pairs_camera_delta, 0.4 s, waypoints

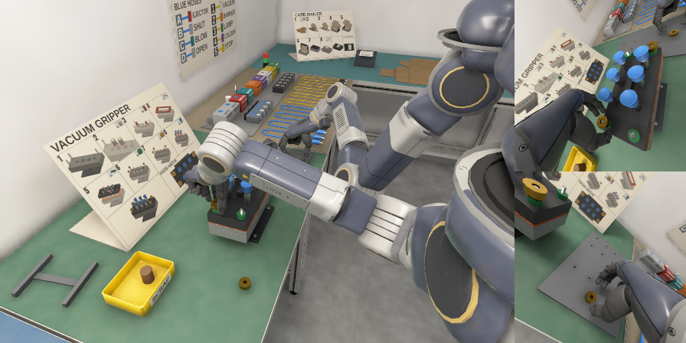R 123 -51 1045, 0 82 57, -95 -17 24, 37, tips 15 21 124, 24 73 125, 6 72 125, -10 41 66, -21 39 59. L -94 70 731, -1 82 57, 45 52 -73, 36, tips 16 -22 124, 24 -72 126, 6 -74 125, -10 -40 63, -21 -39 58. Base. Camera 1411, 0 -82 -57

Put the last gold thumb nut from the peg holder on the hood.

R: position x=+0 y=+0 z=+0 grip=-1 thumb thumb_x=+0 thumb_y=+0 thumb_z=+1 index index_x=+0 index_y=+0 index_z=+0 middle middle_x=+0 middle_y=+0 middle_z=+0 little little_x=+0 little_y=+0 little_z=+0 | L: position x=+0 y=-4 z=-3 rotation rx=+0.0 ry=+0.0 rz=-0.1 grip=+1 thumb thumb_x=-1 thumb_y=+0 thumb_z=+0 index index_x=+0 index_y=+0 index_z=+0 middle middle_x=+0 middle_y=+1 middle_z=+0 ring ring_x=+0 ring_y=+0 ring_z=+2 little little_x=+0 little_y=+0 little_z=+2 | base forward=+0 left=+0 turn_left=+0.0
